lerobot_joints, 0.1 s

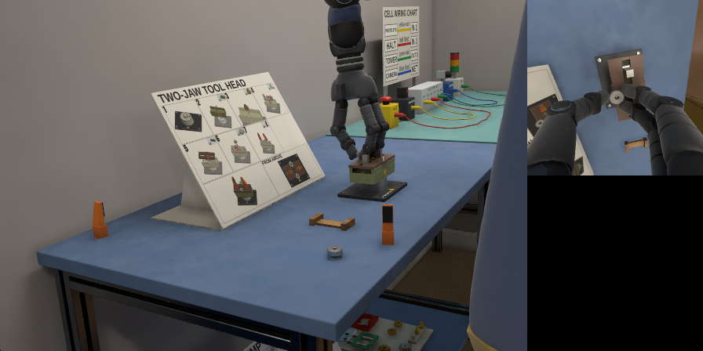R joints 116 33 -124 93 -75 25 -47, 806 -262 954, -11 -2 -99, -97 -21 11, 17, tips 0 -21 177, 15 19 177, -15 18 177. Torso joints 630. Camera -172 577 1233, 83 -50 -25, -53 -85 -7
{"j1.pos": 116.1, "j2.pos": 33.2, "j3.pos": -123.9, "j4.pos": 93.0, "j5.pos": -75.0, "j6.pos": 25.0, "j7.pos": -46.9, "grip.pos": 11, "thumb_x.pos": 0.0, "thumb_y.pos": -21.1, "thumb_z.pos": 176.8, "index_x.pos": 15.2, "index_y.pos": 19.2, "index_z.pos": 176.9, "middle_x.pos": -15.2, "middle_y.pos": 18.2, "middle_z.pos": 177.5, "t1.pos": 630.5}

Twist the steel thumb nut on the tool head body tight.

{"j1.pos": 116.7, "j2.pos": 32.7, "j3.pos": -124.8, "j4.pos": 93.4, "j5.pos": -74.7, "j6.pos": 24.8, "j7.pos": -54.9, "grip.pos": 13, "thumb_x.pos": 0.0, "thumb_y.pos": -21.8, "thumb_z.pos": 176.8, "index_x.pos": 15.2, "index_y.pos": 24.1, "index_z.pos": 177.9, "middle_x.pos": -15.2, "middle_y.pos": 18.3, "middle_z.pos": 176.7, "t1.pos": 630.4}
